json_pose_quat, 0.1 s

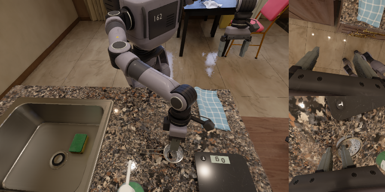R 629 -421 944, 14 -17 -97, 61 -76 22, 26. L 525 93 1035, 17 -18 -97, -71 -71 0, 94. Camera 736 -616 1452, -53 39 -75, 64 76 -6
{"right": {"position": [0.629, -0.421, 0.944], "rotation": [0.107, 0.937, 0.330, 0.038], "gripper": 0.026}, "left": {"position": [0.525, 0.093, 1.035], "rotation": [0.048, 0.917, -0.379, 0.115], "gripper": 0.094}}

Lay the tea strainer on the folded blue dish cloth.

{"right": {"position": [0.629, -0.422, 0.945], "gripper": 0.000}}
